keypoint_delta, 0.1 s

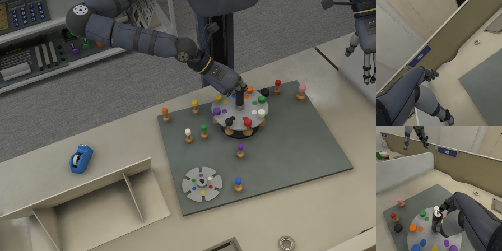R 76 843 839, 39 86 33, 67 -2 -74, 10, tips 15 30 124, 15 66 125, 6 45 62, -10 43 56, -22 42 51. L 405 743 784, 0 100 0, -21 0 98, 96, tips 15 12 123, 21 -106 124, 4 -106 125, -13 -107 122, -28 -104 102. Camera 1045, -8 77 63, 99 10 0

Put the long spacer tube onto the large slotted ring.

R500506500507500491493501506t502520494i503481494m500500500r500499500l501499500 L500500500
